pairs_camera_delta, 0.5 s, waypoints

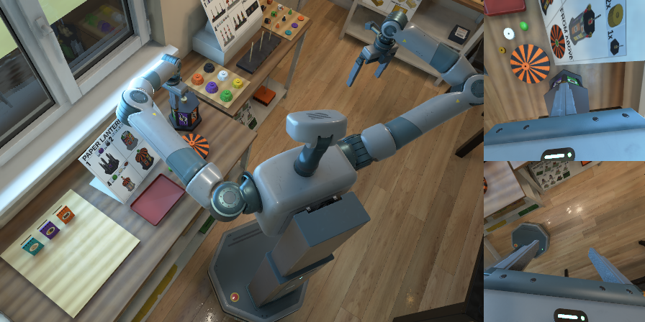R 488 -331 1411, -9 49 86, 90 -32 28, 128. L -306 -256 1626, -9 49 87, -84 -51 21, 0. Base. Camera 1490, 9 -49 -87

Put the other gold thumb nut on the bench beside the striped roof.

R: position x=+0 y=+0 z=+0 rotation rx=+0.1 ry=+0.0 rz=+0.0 | L: position x=+0 y=+0 z=+0 grip=+40 | base forward=+0 left=+0 turn_left=+0.0
